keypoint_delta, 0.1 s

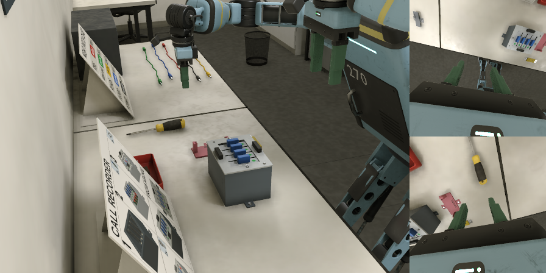R -84 522 1336, -1 100 0, -14 0 99, 48. L 211 291 771, 0 100 0, -26 0 96, 60. Base. Camera 702, -2 48 88, 100 4 0

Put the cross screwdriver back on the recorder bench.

R521482500501500498504500498 L500500500 B500500500
